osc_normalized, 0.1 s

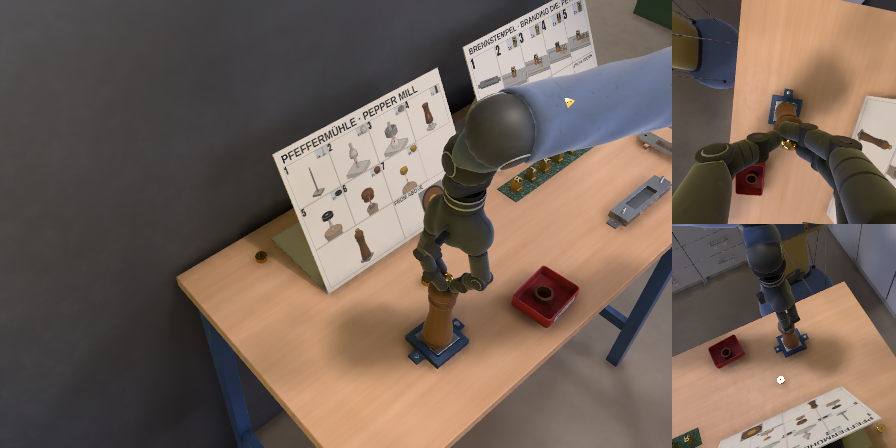R 638 -218 189, 0 0 -100, 99 13 0, 7, tips 0 -15 174, 15 3 172, -15 27 179. Base. Camera 237 337 1034, 53 -43 -73, -63 -77 -1

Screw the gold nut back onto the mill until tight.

[-0.001, -0.002, 0.003, 0.000, 0.000, 0.000, 0.35, 0.000, -0.066, 0.004, 0.000, 0.074, 0.006, 0.000, 0.060, -0.004, 0.000, 0.000, 0.000]
